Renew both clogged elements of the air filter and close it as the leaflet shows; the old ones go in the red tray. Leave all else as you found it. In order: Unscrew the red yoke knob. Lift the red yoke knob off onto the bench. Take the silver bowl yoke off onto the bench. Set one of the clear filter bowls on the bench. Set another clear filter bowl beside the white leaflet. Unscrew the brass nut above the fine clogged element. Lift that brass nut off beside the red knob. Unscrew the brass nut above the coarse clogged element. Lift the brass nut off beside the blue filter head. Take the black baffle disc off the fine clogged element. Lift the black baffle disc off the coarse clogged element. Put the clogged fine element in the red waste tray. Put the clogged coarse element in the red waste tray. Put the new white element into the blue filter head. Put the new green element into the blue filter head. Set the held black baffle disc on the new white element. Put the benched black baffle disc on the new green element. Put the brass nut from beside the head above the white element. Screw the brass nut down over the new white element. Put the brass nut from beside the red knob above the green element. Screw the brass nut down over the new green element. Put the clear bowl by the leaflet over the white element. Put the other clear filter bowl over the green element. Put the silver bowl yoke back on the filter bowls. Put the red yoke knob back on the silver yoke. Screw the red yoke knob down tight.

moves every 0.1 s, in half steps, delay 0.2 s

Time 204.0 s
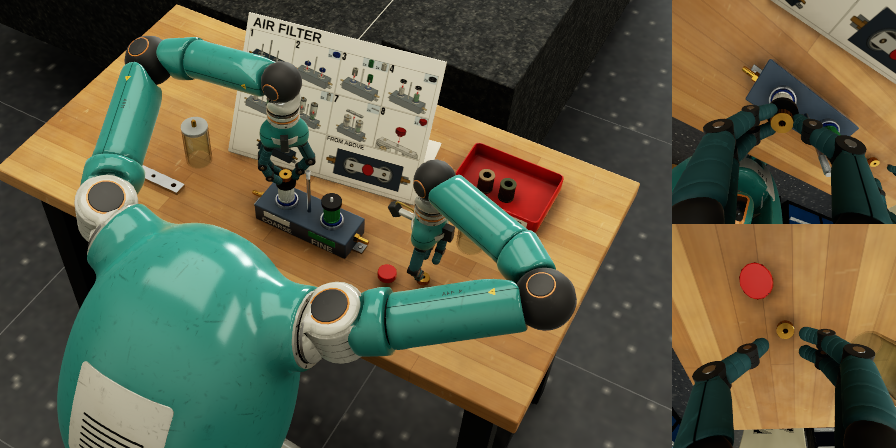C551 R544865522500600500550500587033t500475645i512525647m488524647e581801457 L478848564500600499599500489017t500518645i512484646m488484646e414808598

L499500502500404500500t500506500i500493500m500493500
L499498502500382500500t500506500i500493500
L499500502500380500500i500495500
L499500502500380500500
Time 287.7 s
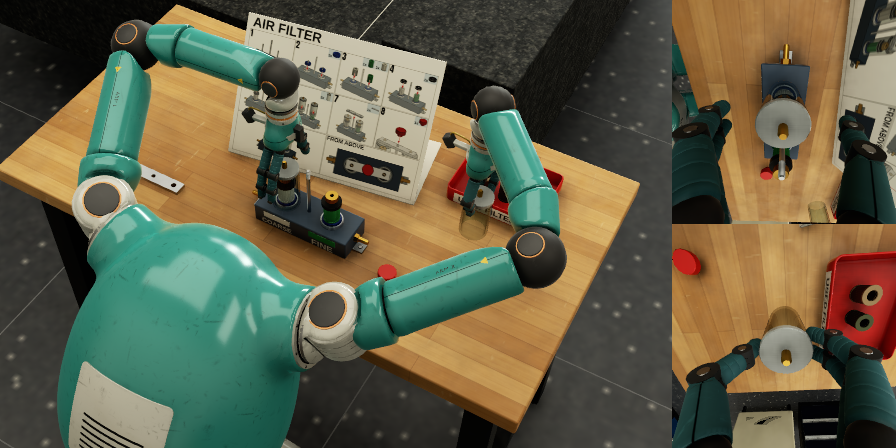C551 R569845546500600500550500587046t500469645i512531646m488533647e578795472 L478845564501600499550500586126t500573646i512431648m488429648e410795595

R483492501 L499486502t500501500m500498500
R464484501 L491476503t500494500i500505500m500505500
R440476504 L467480513t500487500i500512500m500513500
R420470506 L441494521i500512500
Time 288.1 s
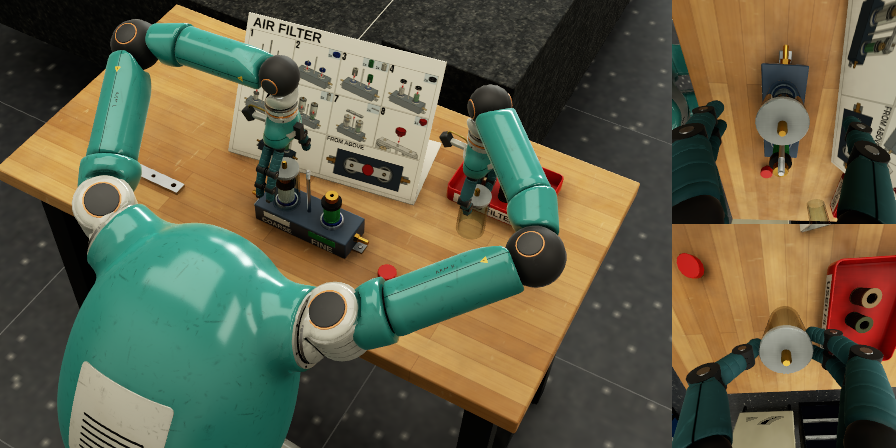C551 R565843546500600500550500586046t500469645i512531646m488533647e578794472 L477843564501600499550500587126t500574646i512428647m488427647e409794595

R405464508 L419510531t500490500i500511500m500511500e410506501
R396460509e478468537 L408522534t500493500i500511500m500511500
R396456509e472462543 L405528535t500494500i500511500m500512500
R398454510e467460546 L405532535t500495500i500511500m500511500
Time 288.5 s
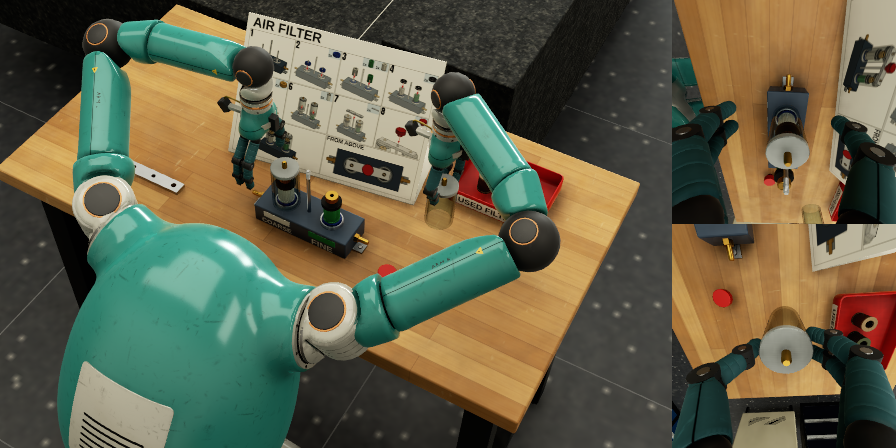C551 R546836547501600500550499587046t500469645i512531646m488533647e574789479 L462844570501600499550500587100t500560646i512443647m488443647e391795595

R400458510e464464547 L403534534t500494500i500511497m500512497
R400462510e462466549 L401534534t500492500i500512493m500512492
R400464510e457466549 L401534536t500491500i500513487m500513487
R403466509e453466548 L403534536t500491498i500512487m500512487
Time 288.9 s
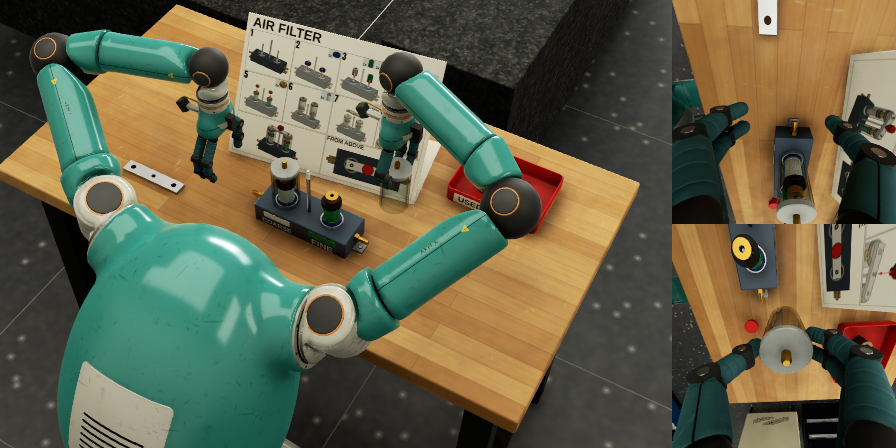C551 R524827549501600500550499587046t500469645i512531646m488533647e567781489 L441851577501600499550500586078t500553646i512458644m488458644e366800588

R409474509e453470544 L405536535t500491494i500505492m500504493
R420488506e457476537 L409538534t500491491i500503496m500503496
R442508505 L413536531t500490488i500502498m500502498
R465528504 L420530527t500488492i500500499m500500499
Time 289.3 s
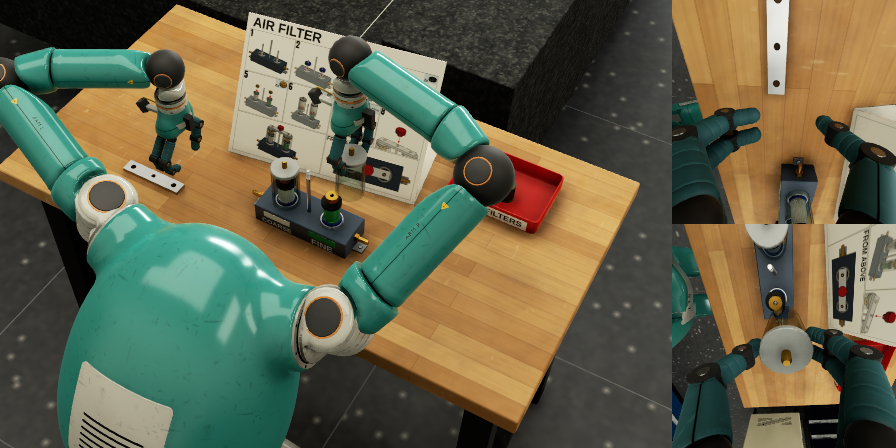C551 R504822550501600500550500586046t500469645i512531646m488533647e557774498 L420859584501600499550500586056t500541641i512468632m488468632e346803573

R485548502 L440522519t500490499i500507498m500506498
R497560501 L462514513t500501500i500501500m500501500
R501564503 L483506507t500501496
R501558503 L495502503t500501495
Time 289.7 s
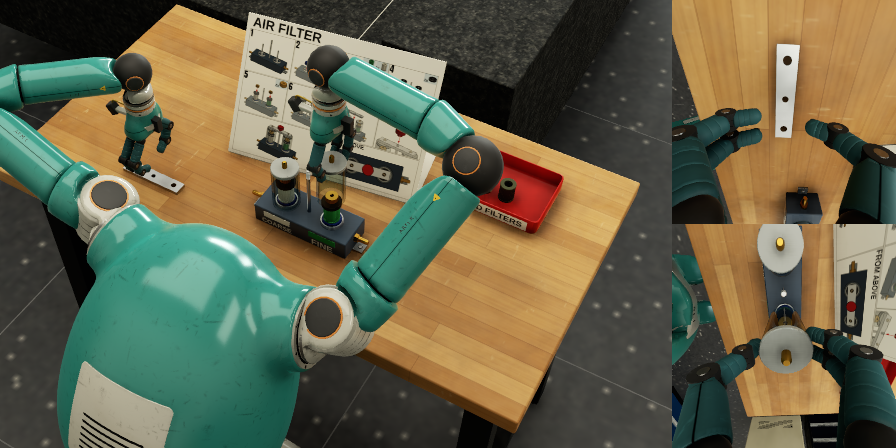C551 R500831551501600500550500587046t500469645i512531646m488533647e556777502 L407864588501600499550500586041t500530634i512473630m488472630e337802561

R500550500e506514508 Lt500500498i500501500m500501500
R500540500e505510506 Lt500494499i500506498m500506498
R498530499e503508505 Lt500499499i500499500m500499500
R500522500 Lt500496497i500502499m500502499
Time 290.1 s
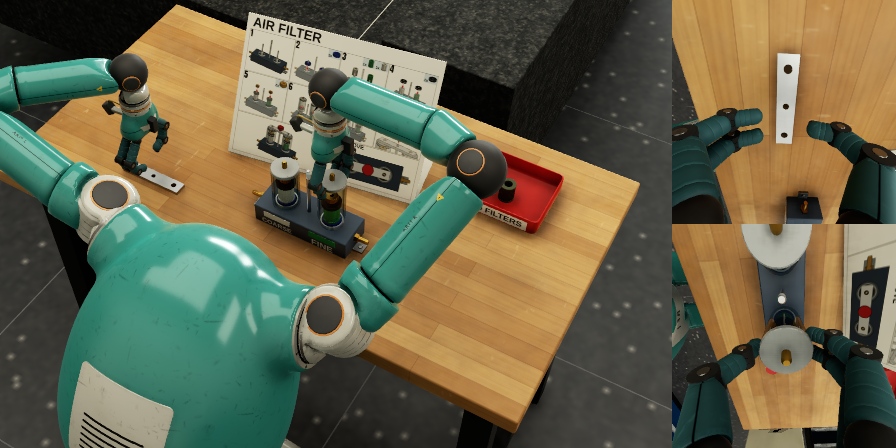C551 R500842551500600500550500587046t500469645i512531646m488533647e557780504 L406864589501600499550500586041t500531630i512473630m488473630e336802561

R501512498 Lt500502500i500497501m500497501
hold
R500500500 Lt500502501
hold
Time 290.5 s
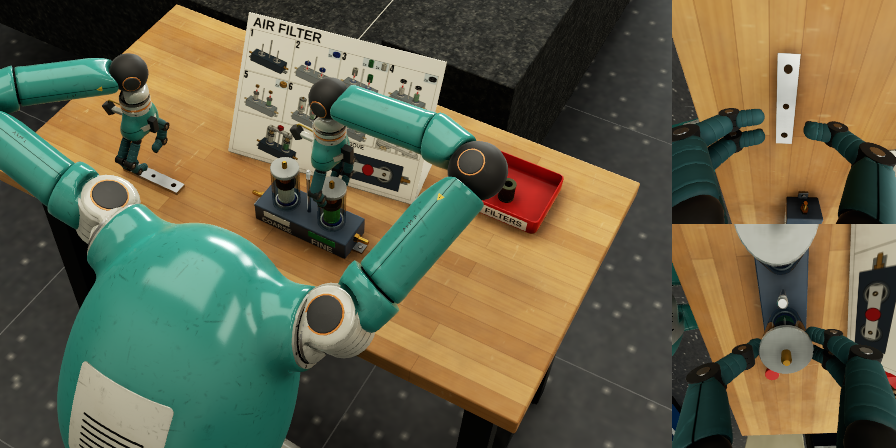C551 R500845551500600500550500587046t500469645i512531646m488533647e558781504 L406864589501600499550500586041t500530630i512472631m488472630e336802561

Rt500521494i500484497m500481496 L500504500i500499500m500499500
Rt500506499i500495499m500494499 L502516501
Rt500499500i500501500m500501500 L502530501
Rt500498500i500502500m500502500 L502546501
R502496501t500497500i500503500m500503500 L500558500
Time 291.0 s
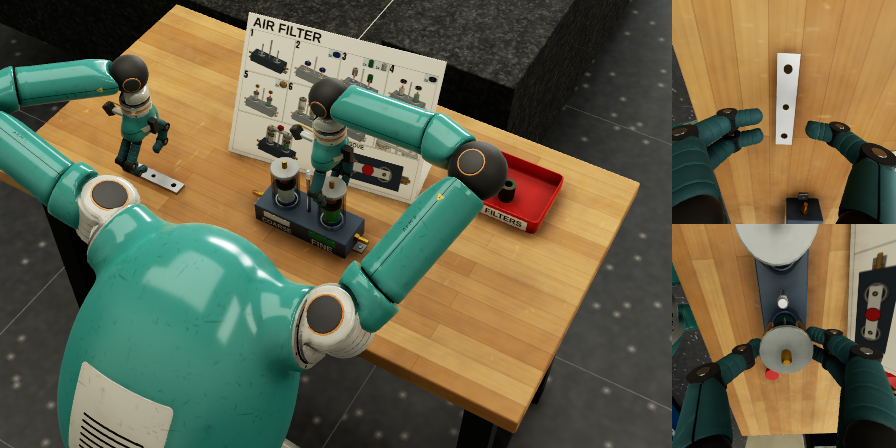C551 R499845551500600500550500587048t500468645i512532647m488533647e558781504 L406867589501600499550500586042t500530629i512471631m488471631e337802561

R500480500t500496500i500504500m500504500 L500552500
R504460495t500499500i500497500m500496500 L499538502
R516438484t500510498i500492499m500492499 L499526502
R531430470t500520495i500485497m500484497 L500518500t500494500i500505500m500505500
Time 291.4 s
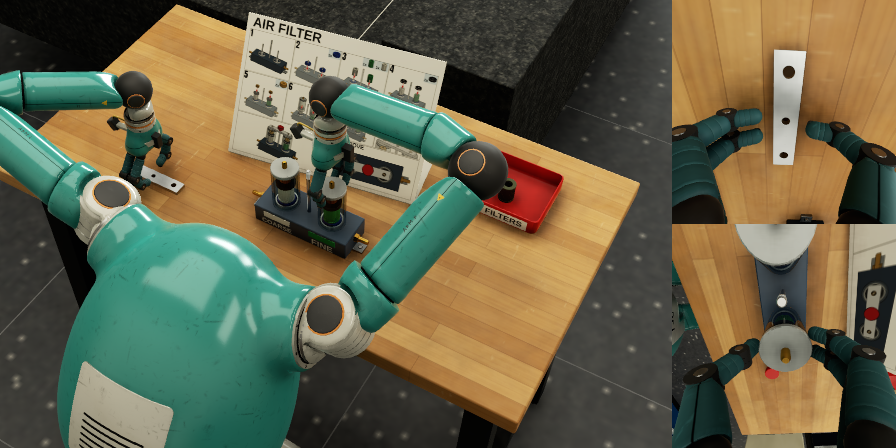C551 R500842551500600500550500587055t500464645i512535647m488537647e558780503 L406878589501600499550500586042t500530629i512471631m488471631e338803563

R552454449t500502500i500498500m500497500e532490432 L503510499t500487500i500512500m500512500
R567492433e547508416 L502510501
R574526425t500491503e555528411 Li500511501m500511501
R569550427e553538412 Lt500504500i500499500m500499500
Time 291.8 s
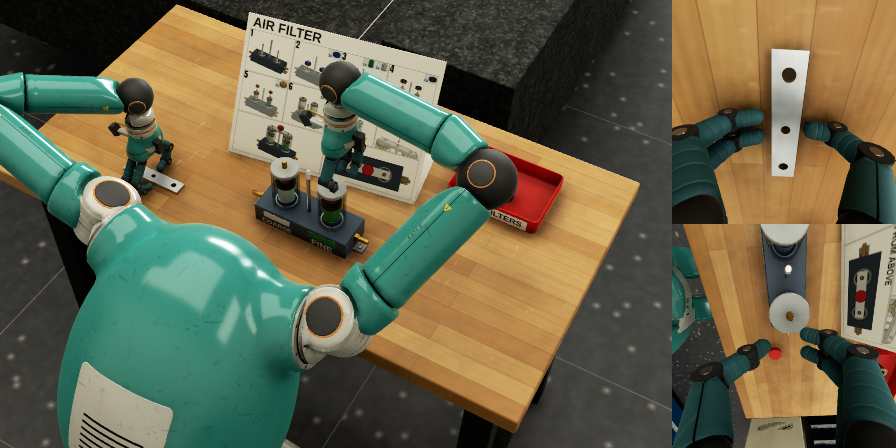C551 R508831542500600501550499587035t500475643i512526645m488526646e565779489 L406880589501600500550500586029t500523629i512477630m488477630e338803564

R560574437e545544424 Lt500499497i500503498m500503498
R547592452m500501500e536546440 Lt500493495i500506496m500507496
R533602468e523542467 L500508500t500491495i500507497
R521598481 L500504500t500488496i500510498m500510498
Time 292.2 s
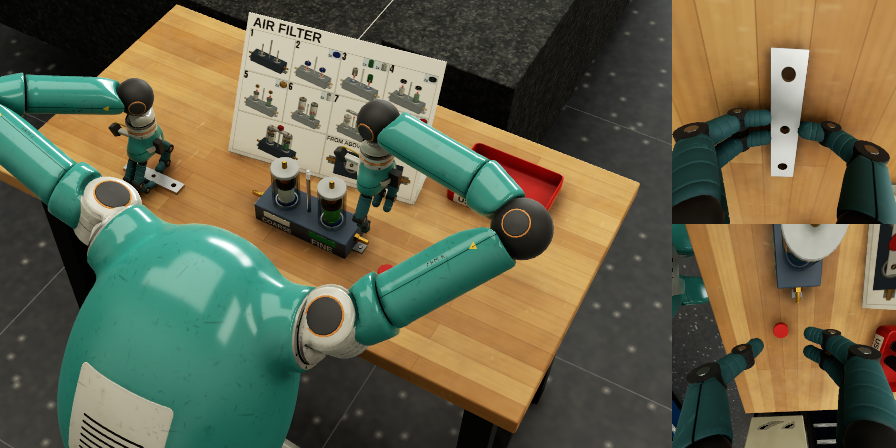C551 R522843528500600501550499587045t500468646i512530646m488530647e575788473 L406880589501600500550500586025t500522627i512480629m488481629e338803564

R509574492 L500498500
R503550497 L499490502
R500524500 L499482502t500488494i500511496m500511496
L500472500
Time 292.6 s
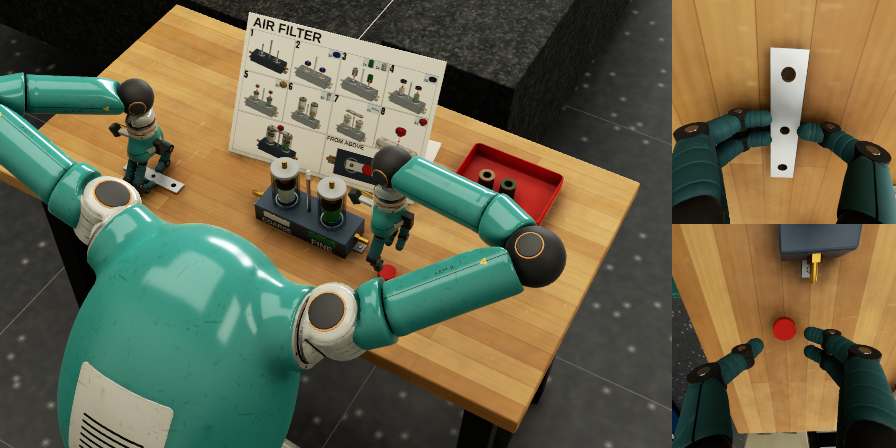C551 R526862524500600500550500587045t500468646i512530646m488530647e578794471 L406880589501600499550500586023t500521628i512481629m488481630e338803564

L501458498
L500448500
L499454502
L499468502
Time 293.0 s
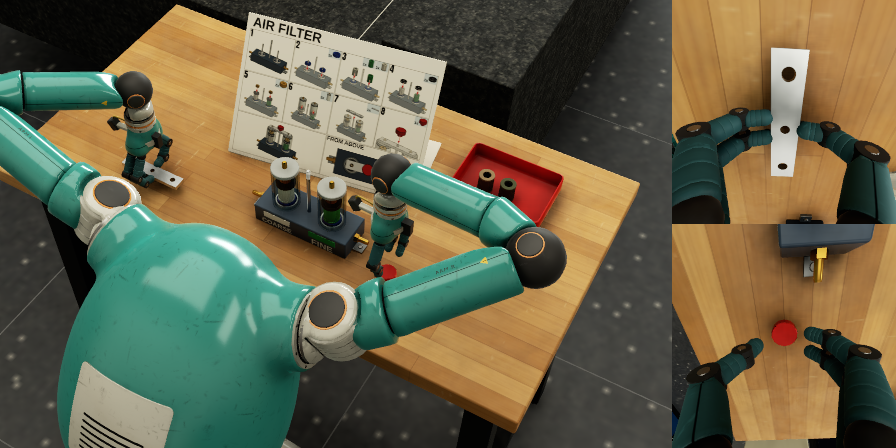C551 R526864524500600500550500587045t500468646i512530646m488530647e578795472 L406873589501600499550500586022t500521628i512482630m488482630e337802562

L500482500
hold
hold
R500502500 L500498500
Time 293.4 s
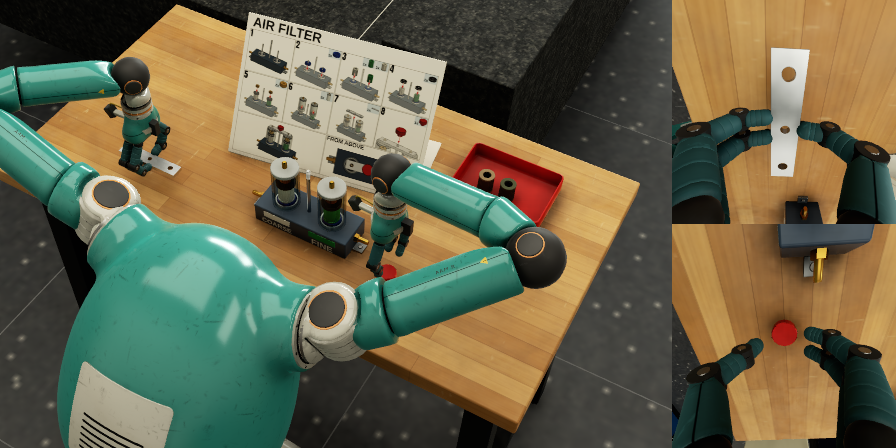C551 R526864524500600500550500587045t500468646i512530646m488530647e578795472 L406867589501600499550500586022t500521628i512482630m488482630e337802561

R501514498 L500486500
R504526495 L502468501
R504534495 L509442497
R501534496t500504500i500496500m500496500 L521422492
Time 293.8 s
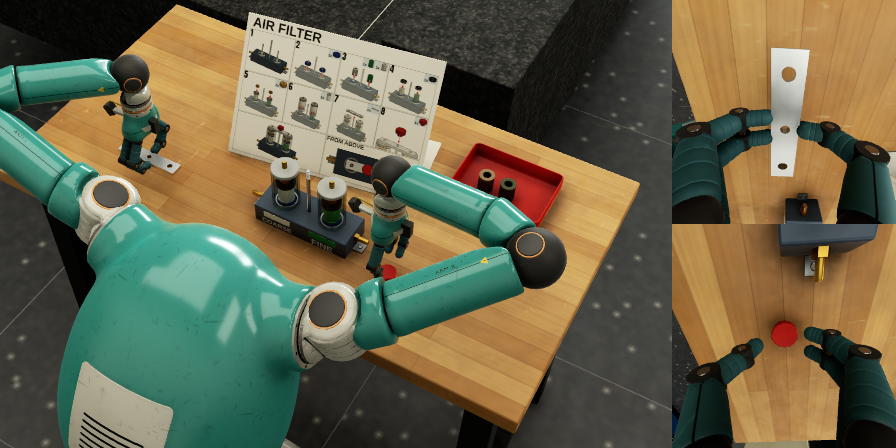C551 R526866524500600500550500587045t500468646i512530646m488530647e579796472 L406863589501600499550500587022t500521628i512482630m488482630e337802561

R501530498t500512500i500488500m500488500 L538414487
R500520500t500512500m500488500 L557420480
R500512500t500506500i500496500m500495500 L576436472
Rt500506498i500496499m500496499 L589454463e583486576
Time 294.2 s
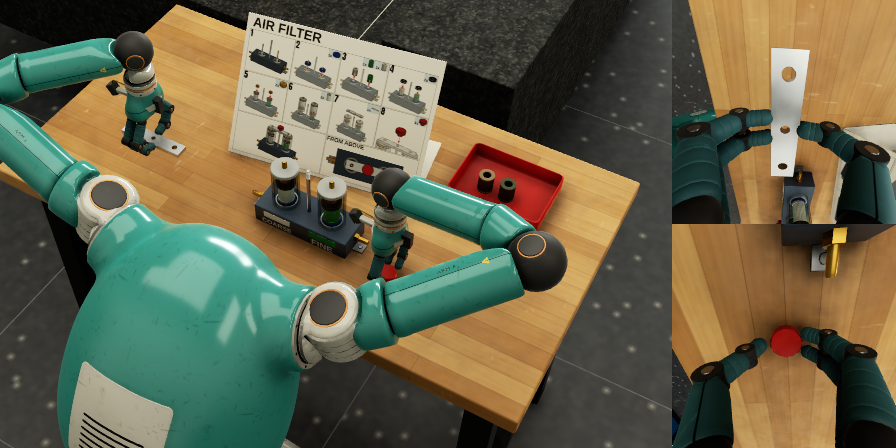C551 R527872523500600500550500587030t500476646i512522647m488523647e579798473 L414846586501600500550500586022t500521628i512482630m488482630e342801569

Rt500515494i500490496m500490496 L596470461e593480571
R501500498t500523490i500483494m500483494 L596480461e600480563
R500490500m500483494 L596488461e602484555
R500478500t500523491i500482494m500482494 L599488460e610480545
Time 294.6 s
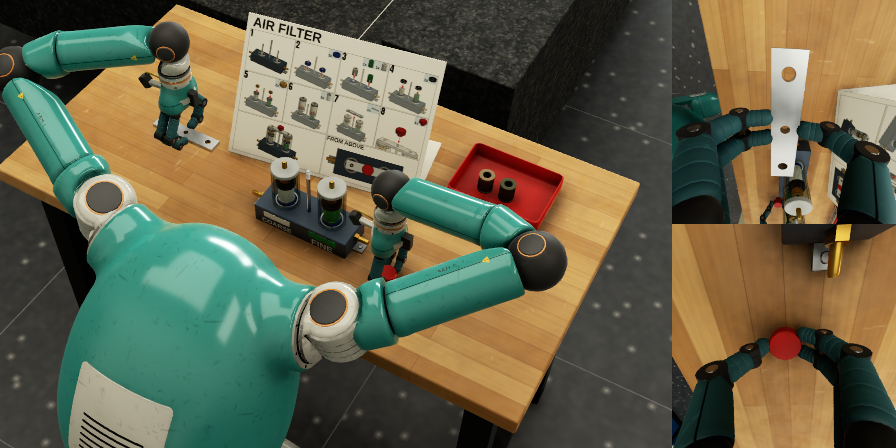C551 R527873523500600500550500587027t500478645i512522646m488522646e579798473 L434839579500600500550500586022t500521628i512482630m488482630e362798585

R502462501 L599484458e615476534
R502454501 L600482456
R500458500 L599484458
R501472498 L599488460
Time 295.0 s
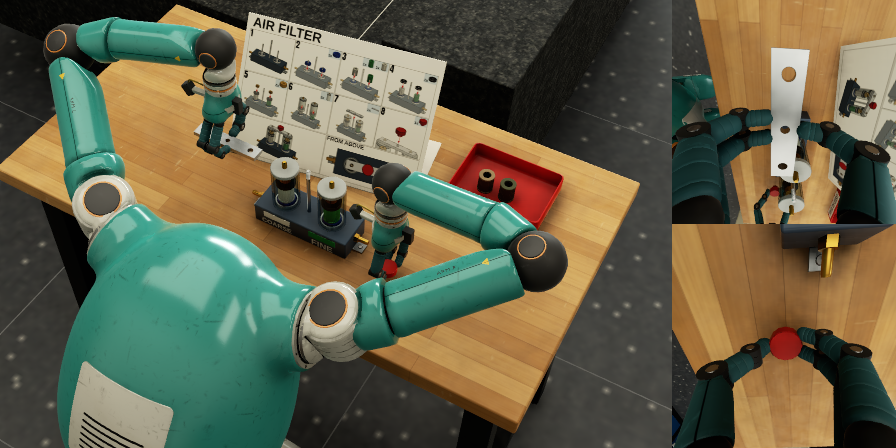C551 R527865523500600500550499587027t500478645i512522646m488522646e579796471 L458835569500600499550500586022t500521628i512482630m488482630e386793593

R501484498 L596490461
L592492462500498500500
L587498464e590484482
L577508468501500498500
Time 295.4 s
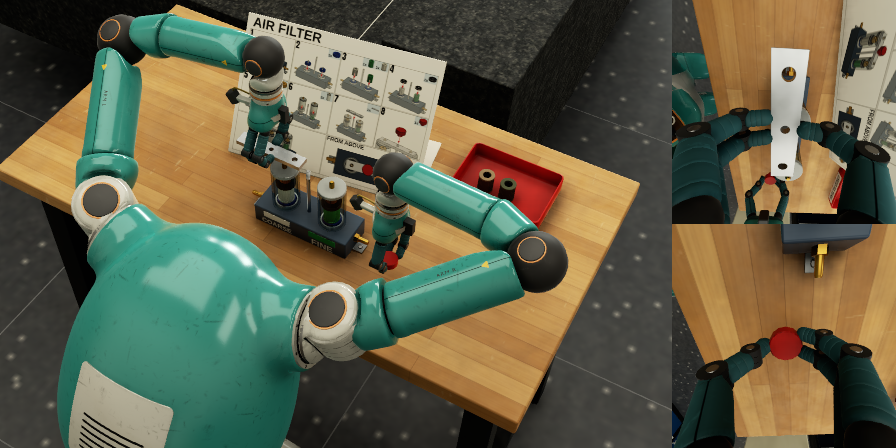C551 R527862523500600500550500587027t500478645i512522646m488522646e578795470 L479833561500600499549501587022t500521628i512482630m488482630e410790593

L553518477
L530526486t500488495m500511495
L510518495
hold
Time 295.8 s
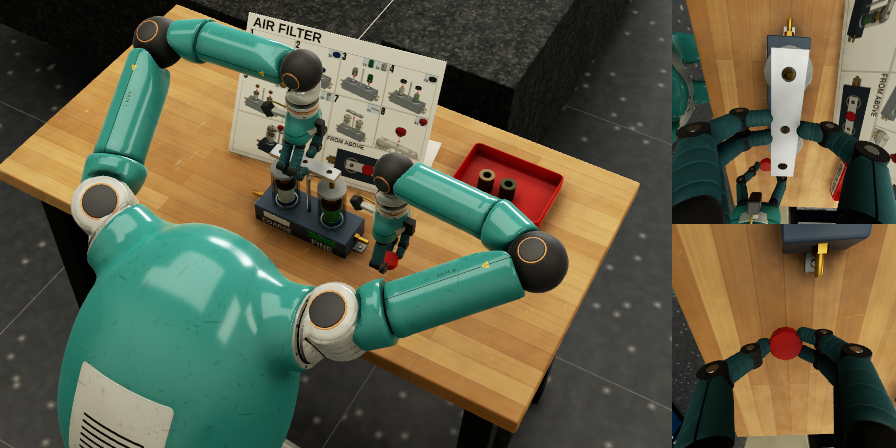C551 R527862523500600500550500587027t500478645i512522646m488522646e578795470 L489837557500600500549500587022t500521628i512482630m488482630e423790590

R500500500
hold
L499500502t500486493i500512494m500512494
L501502504t500485493i500513494m500513494
L500504506t500483492i500514494m500514493
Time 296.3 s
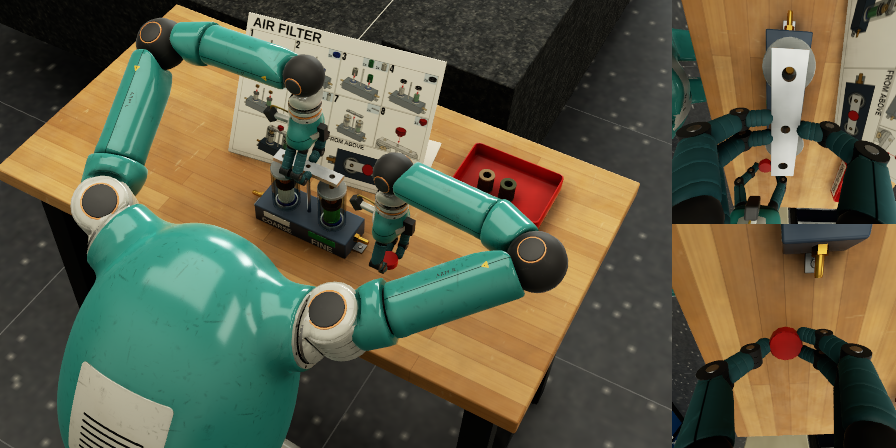C551 R527862523500600500550500587027t500478645i512522646m488522646e578795470 L489837557501600500550500587022t500521629i512482630m488482630e423790591

L501508504
L501514503i500514493m500515493
L500518500i500515493
L500520500
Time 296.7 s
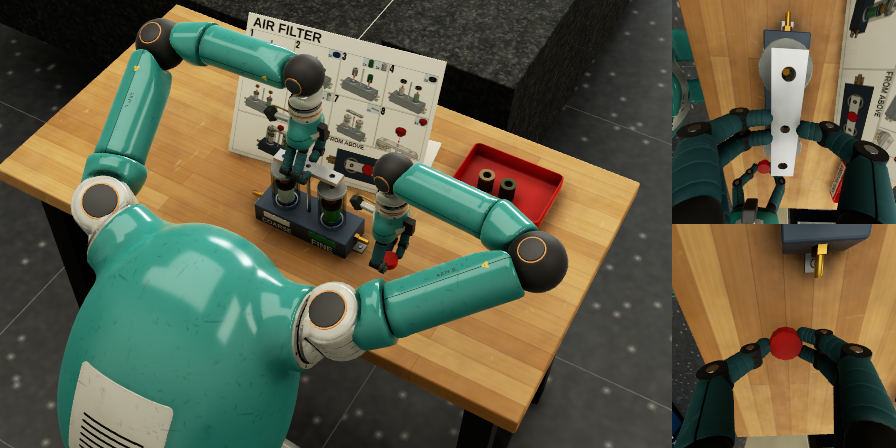C551 R527862523500600500550500587027t500478645i512522646m488522646e578795470 L489839558501600500550500587022t500521629i512482630m488482630e423791591

L501520503
L501516503
L499510502
hold
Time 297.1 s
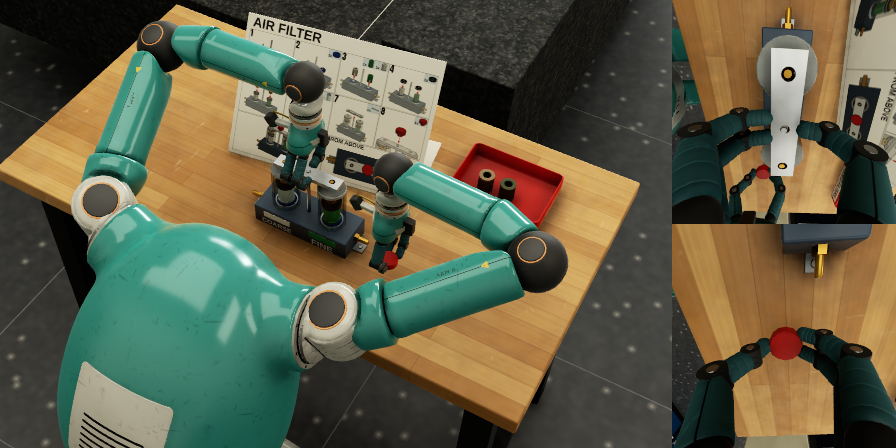C551 R527862523500600500550500587027t500478645i512522646m488522646e578795470 L489843557501600499550500587022t500521629i512482630m488482630e423793592

hold
R499494502500488500500 Lt500492496i500508497m500508497
R499488502500472500500 L501502503t500501500i500501500m500501500
R499480502500450500500e497492497 Lt500502500i500499500m500499500
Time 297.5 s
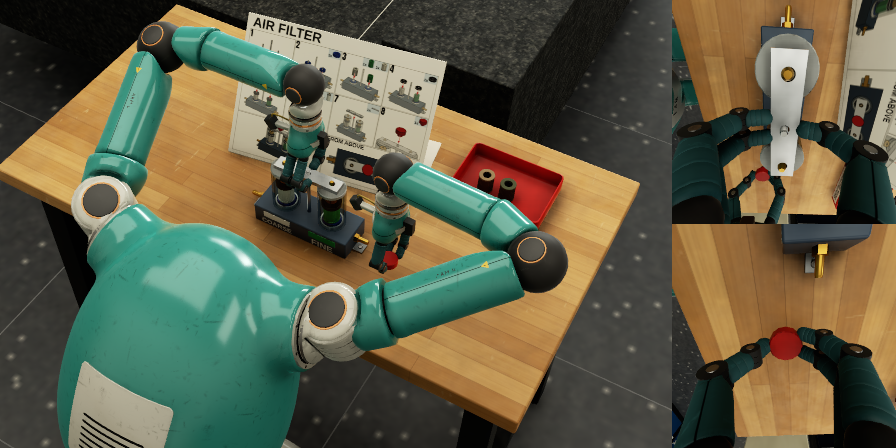C551 R527862523500600500549500587027t500478645i512522646m488522646e578795470 L489843557501600500550500587022t500521629i512482630m488482630e423793592

R499476502500428500500e497492497 L501500503t500503500i500497500m500497500
R499468502500414500500e496492499 L497486503t500503500i500497500m500497500
R499462504498406499500e497492503 L486468506t500499500i500501500m500501500
R496454507498402499500e496490507 L457458516t500507501i500492500m500492500
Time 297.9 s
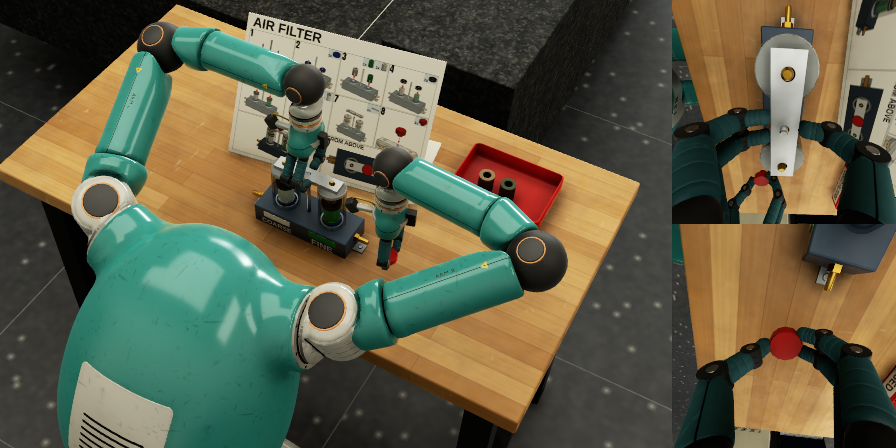C551 R527857523500600501509499600027t500478645i512522646m488522646e578793469 L489843558501600500550500587027t500523629i512479631m488479631e423793592

R491450510500402500500e494490511 L425460525t500512504i500484507m500484507
R486450512500402500500e495490517 L403466534t500517512i500477516m500477516
R483452514500402500500e492490525 L393472540t500520515i500481514m500481514
R482454517500402500500e490490531 L390478543t500514511i500489508m500489508
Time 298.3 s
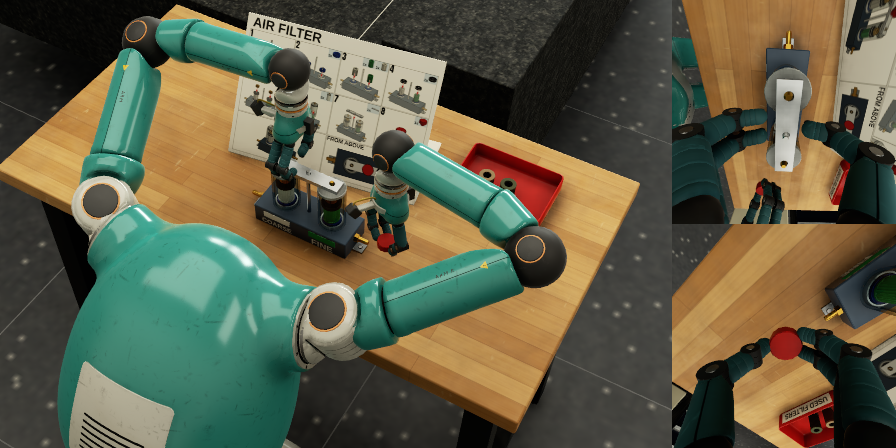C551 R525847525500600501441500581027t500478645i512522646m488522646e577791471 L478835561501600500550500587046t500532632i512469635m488469635e408790593

R479454519500402500500e489490536 L392480543i500496502m500496502
R474458523500402500500e486490544 L397482541
R470464528500402500500e484492551 L407482536
R467470532500402500500e483494553 L429486526
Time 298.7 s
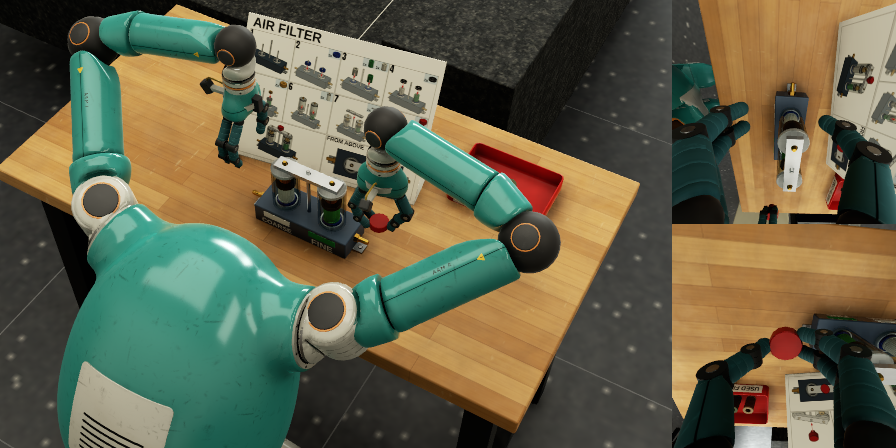C551 R521837529500600500402500521027t500478645i512522646m488522646e574789479 L454830570501600500550500587079t500549646i512453646m488453646e382792591

R465474531500404500500e480496557 L453492517
R464476533500402500500e477500560 L476496509
R466480535500402500500e478504558 L492498504
R466484535500402500500
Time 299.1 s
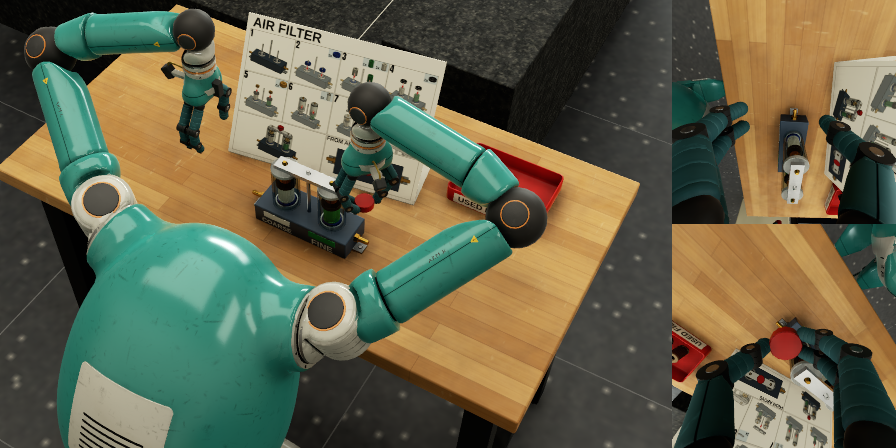C551 R514831535499600500413499451027t500478645i512522646m488522646e570788491 L440828575501600500550500587079t500549645i512453646m488453646e370794588

R464484535500402500500
R459484535502402501500e467496550
R459484535502404501500e464486541
R460486534503406499500e464480533
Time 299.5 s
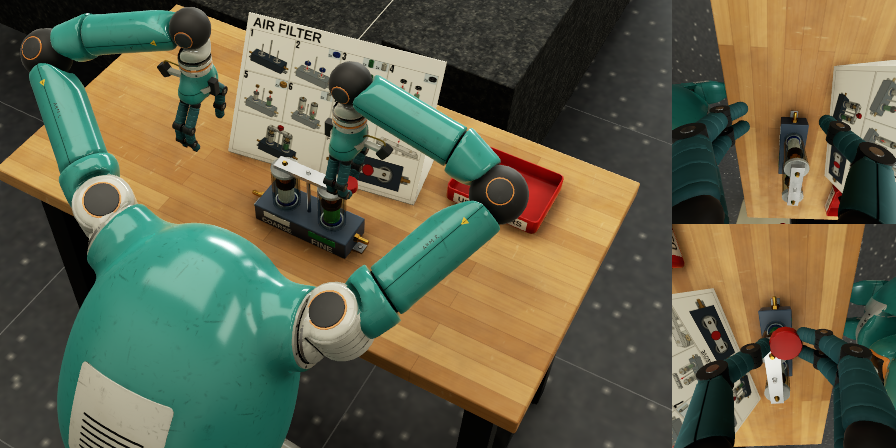C551 R506827543499600499467499405027t500478645i512522646m488522646e564789503 L440827575501600500550500587079t500549645i512453646m488453646e370794588

R463490532500410500500e464486535
R464492533500426500500e467498538
R464496533500446500500e469506538
R464510535502470501500e470508537
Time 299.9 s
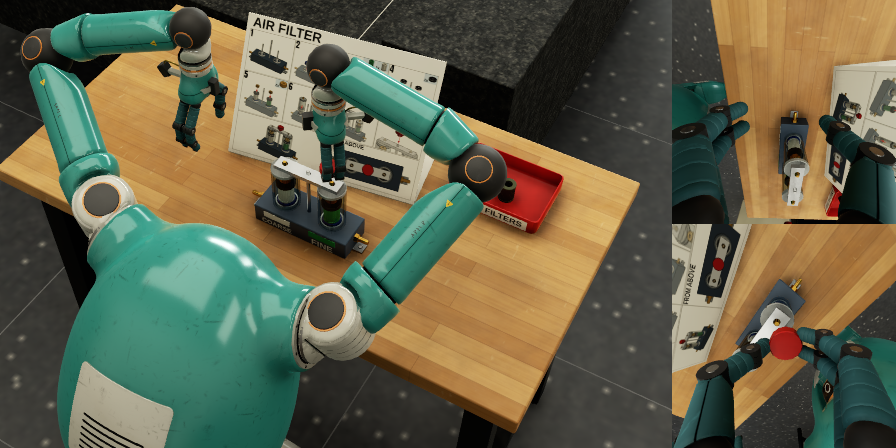C551 R497824550500600499534499406027t500478645i512522646m488522646e556787511 L440827575501600500550500587079t500549645i512453646m488453646e370794588

R464524535502488501500
R476534524
R488534511500500500500
R497520503
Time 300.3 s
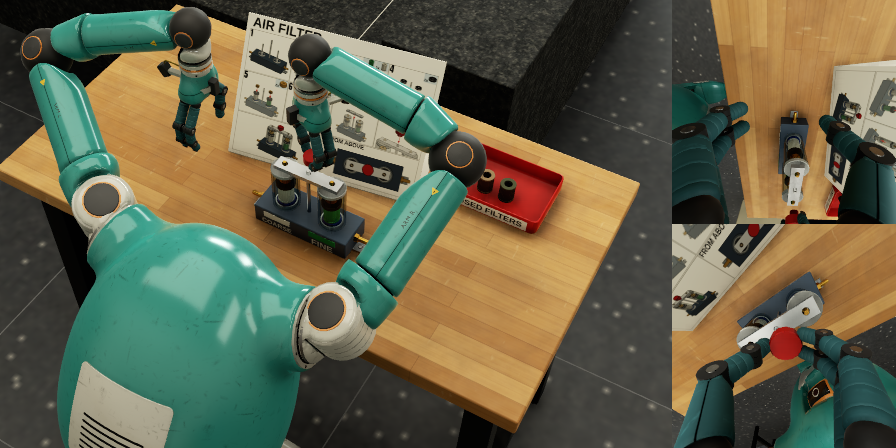C551 R490827557500600500552500414027t500478645i512522646m488522646e550789518 L440827575501600500550500587079t500549645i512453646m488453646e370794588

hold
hold
R502500501
R502502501
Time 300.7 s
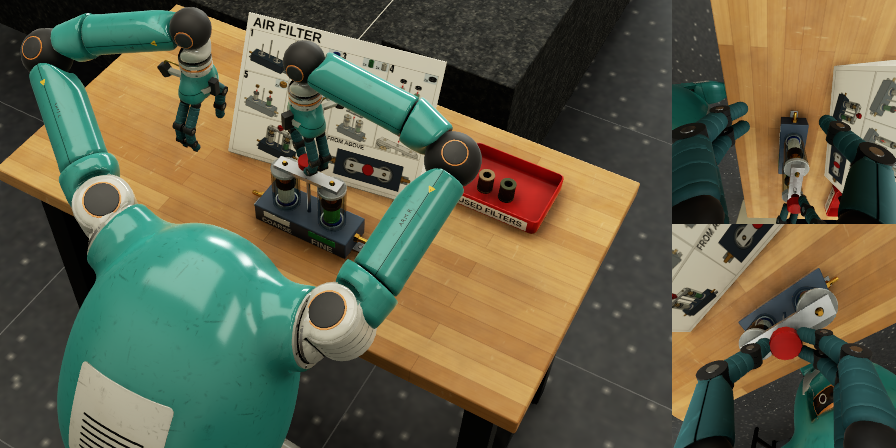C551 R489831558500600500551500414027t500478645i512522646m488522646e550791519 L440827575501600500550500587079t500549645i512453646m488453646e370794588

R502506501
R500510500
R500512500
R500510500
R500506500
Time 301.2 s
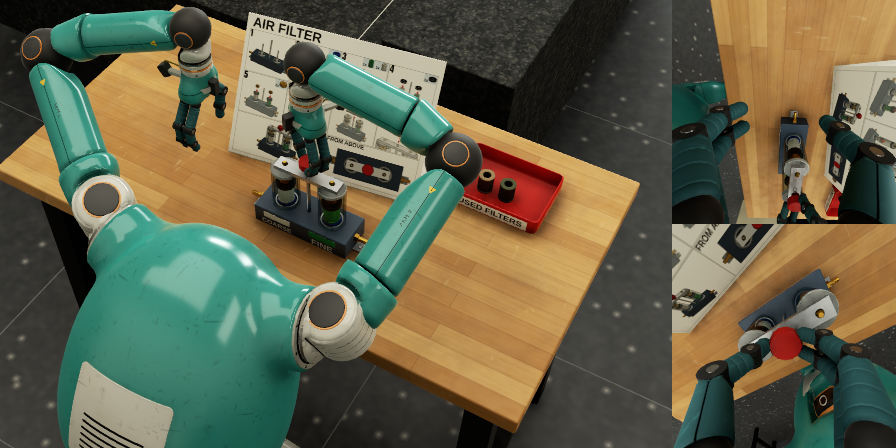C551 R489832558500600500551500414027t500478645i512522646m488522646e551792519 L440827575501600500550500587079t500549645i512453646m488453646e370794588

hold
hold
R502502501500546500500t500532484i500474489m500474489e501486492
R502502501500592500500t500536479i500470486m500470486
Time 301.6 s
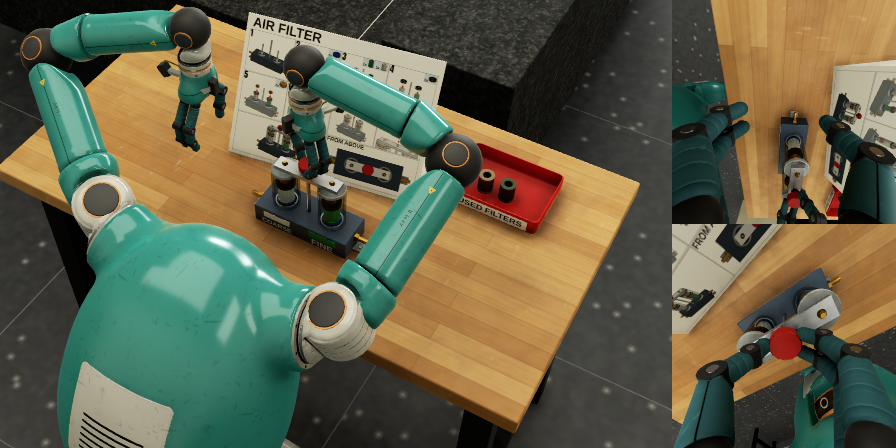C551 R489833558500600500551500414027t500478645i512521646m488522646e551792519 L440827575501600500550500587079t500549645i512453646m488453646e370794588

R503502499500612500500t500537479i500469486m500469486e499472483
R503502499500614500500
R503502499500614500500e497470482
R501502498500614500500
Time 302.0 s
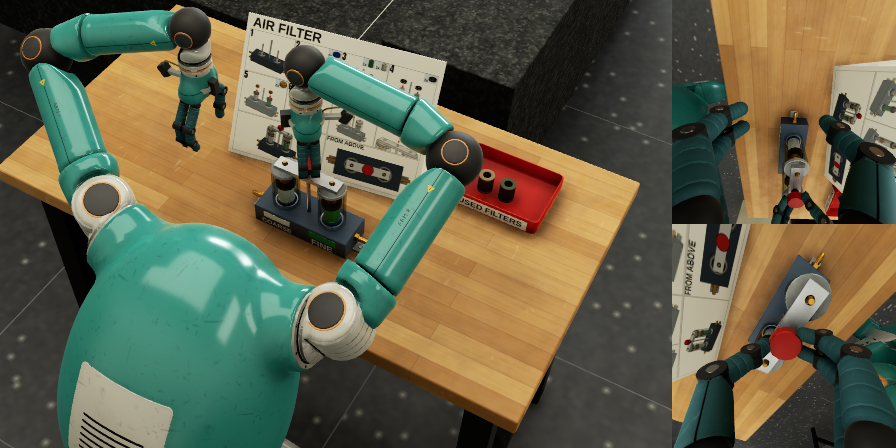C551 R489833558500600500490499401026t500479645i512521646m488521646e550787516 L440828575501600500550500587079t500549645i512453646m488453646e370794588

R501502496500612500500e493468481
R499502496500612500500
R499502497501614498500
R497502497500614500500e488470484
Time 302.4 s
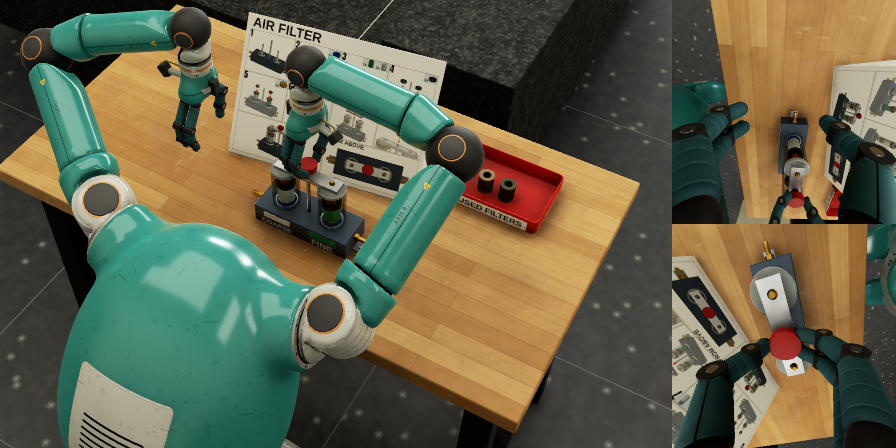C551 R489833558499600500419499441025t500479645i512521646m488521646e549780513 L440828575501600500550500587079t500549645i512453646m488453646e370794588

R497502497500612500500
R497502497500612500500e494486494
R494502498500614500500e499500502
R494502498500614500500
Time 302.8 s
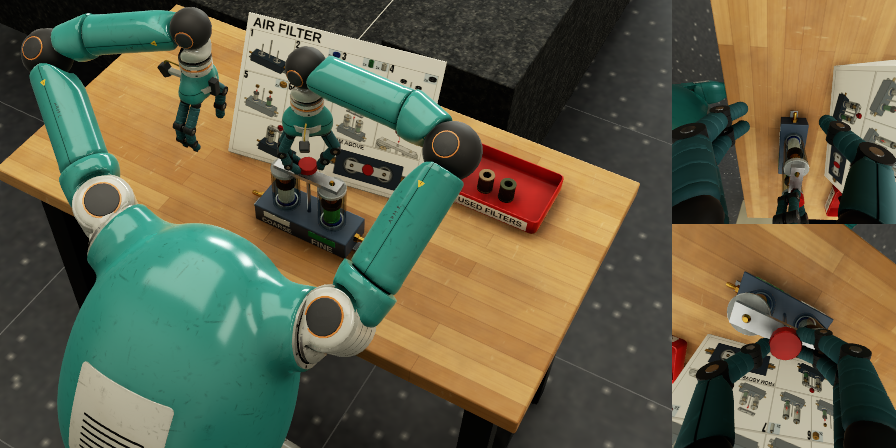C551 R490833557500600500402500521025t500478645i512521646m488521646e547776510 L440827575501600500550500587079t500549645i512453646m488453646e370794588

R494502498500612500500e497502503
R494502500500612500500
R494502500500612500500e498504506
R493502502500614500500
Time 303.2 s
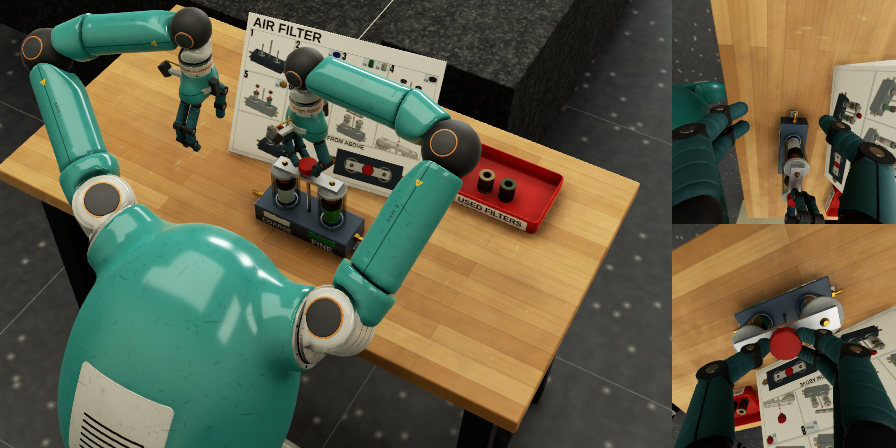C551 R489834557500600500450500587025t500478645i512521646m488521646e547775510 L440828575501600500550500587079t500549645i512453646m488453646e370794588

R495502503499614502500e499502504
R495502503500614500500e500506506
R497502503500612500500
R497504503500612500500e499504504
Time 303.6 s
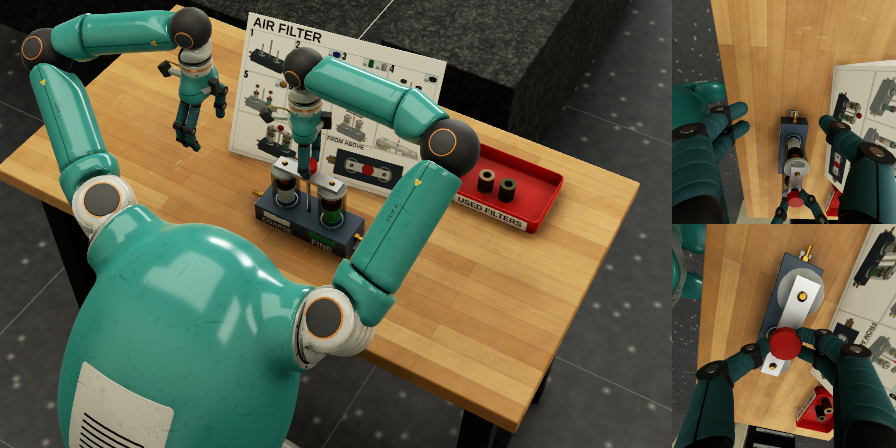C551 R489834557500600500531500595025t500479645i512521646m488521646e547776510 L440827575501600500550500587079t500549645i512453646m488453646e370794588

R497504503500614500500
R498504506499614502500t500529486i500476491m500477491e499504504
R499504504500614500500t500510497i500491498m500492498
R499504504500606500500t500499500i500501500m500501500
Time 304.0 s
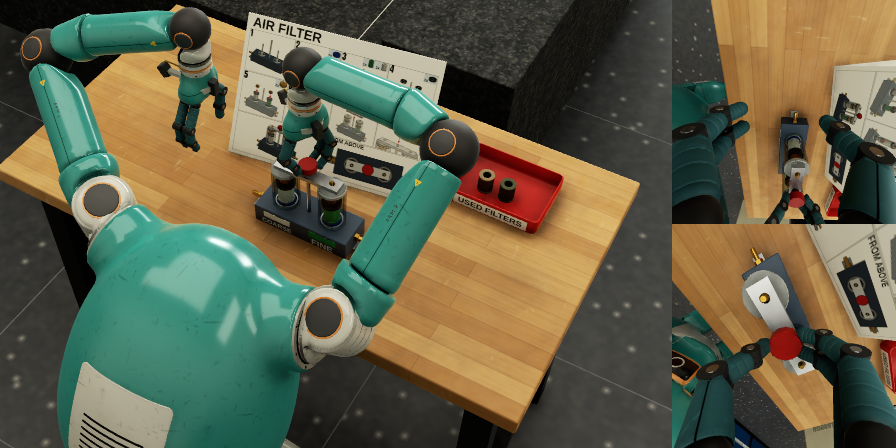C551 R489834557501600500591499541025t500479645i512521646m488521646e546775510 L440827575501600500550500587079t500549645i512453646m488453646e370794588

R499504504500566500500t500498500i500502500m500502500
R499504502500514500500t500497500i500503500m500503500
R499502502500452500500t500496500i500504500m500503500
R500500500500404500500t500493500i500507500m500507500
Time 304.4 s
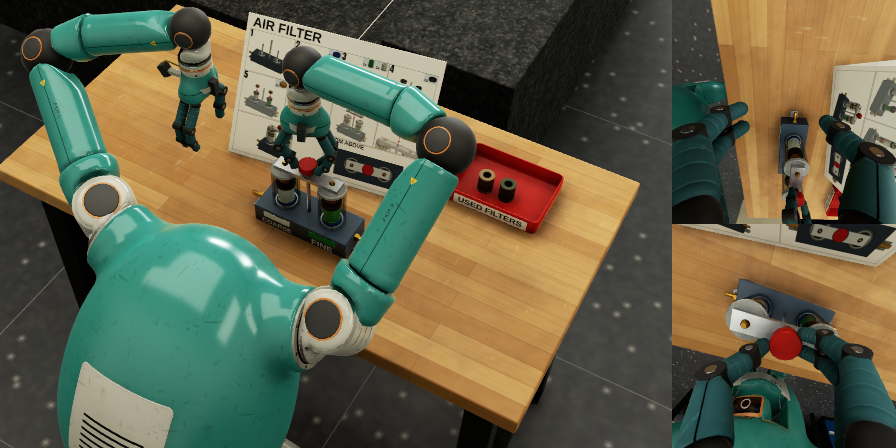C551 R489834558500600499598499482031t500476645i512523646m488524646e545773509 L440827575501600500550500587079t500549645i512453646m488453646e370794588

R500500500499384502500e516530516
R499500497499380502500m500504500
R499500497500378500500
R501500498500380500500e510530516
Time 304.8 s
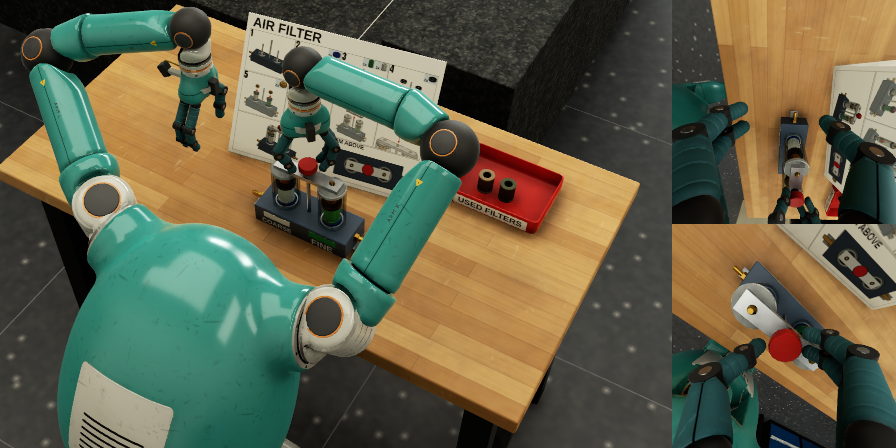C551 R489834558500600500588500548043t500469645i512530646m488530646e548779513 L440827575501600500550500587079t500549645i512453646m488453646e370794588

R501500498500380500500
R501500498500380500500
R500500500500378500500e506530514
R502500501500378500500
